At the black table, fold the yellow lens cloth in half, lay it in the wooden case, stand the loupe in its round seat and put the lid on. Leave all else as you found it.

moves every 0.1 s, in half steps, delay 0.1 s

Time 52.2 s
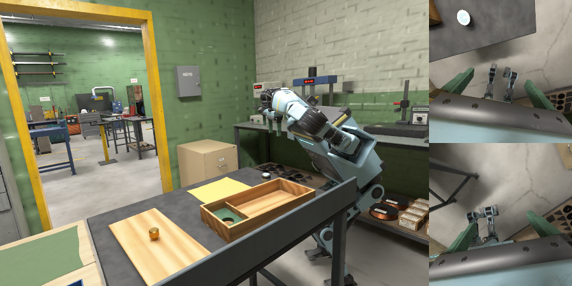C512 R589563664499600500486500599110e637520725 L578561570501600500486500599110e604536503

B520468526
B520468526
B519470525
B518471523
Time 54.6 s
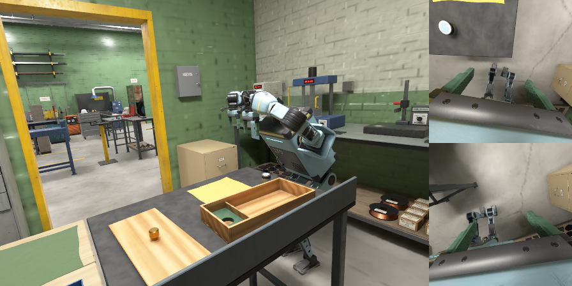C512 R532563677499600500458500591110e559520749 L549561584501600500458500591110e592536528

hold
hold
hold
hold
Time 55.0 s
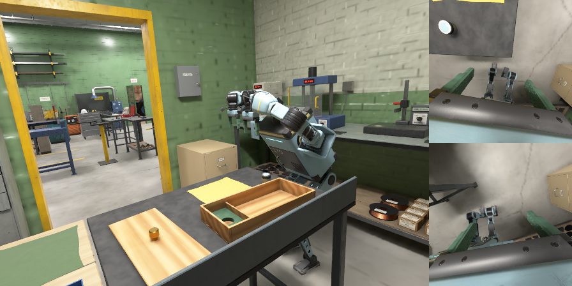C512 R532563678499600500458500591110e558520749 L549561584501600500458500591110e593536528

hold
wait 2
B500499501
B501498503
B502496506
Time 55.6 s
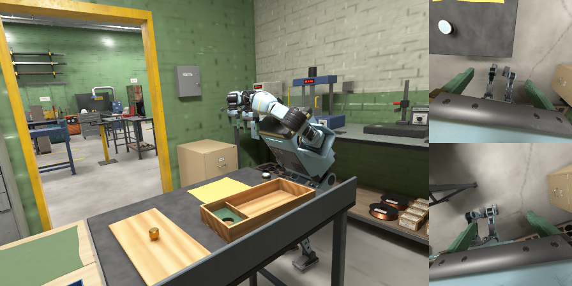C512 R532563678499600500458500591110e558520749 L549561584501600500458500591110e593536529

B503494508
B503492510
B504490513
B504488515
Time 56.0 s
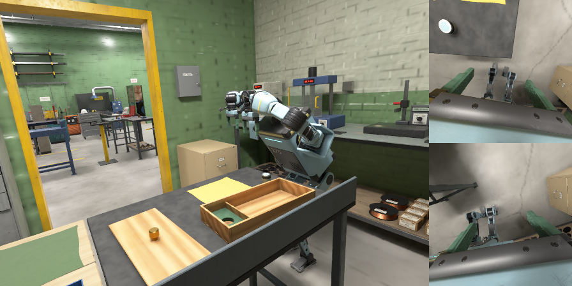C512 R529563677499600500456500590110e554520749 L549561584501600500456500590110e593536529

B505487517
B506485519
B507483522
B507482523
